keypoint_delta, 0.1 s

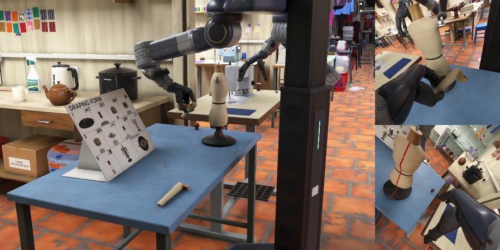R 315 244 1909, 0 100 0, -97 0 24, 96, tips 15 -12 123, 21 106 124, 4 106 125, -13 106 122, -28 105 102. L -2 354 1728, 25 93 -28, -91 13 -40, 15, tips 16 -32 124, 23 -63 125, 6 -61 125, -9 -41 58, -22 -41 52. Base. Camera 520, 0 24 97, 100 1 0

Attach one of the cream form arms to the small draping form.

R500500500t500500501i500500501m500500500r500500500l500500500 L497478543551482488521484483t499484494i499505499m499511495r499499499l500499499 B500500500
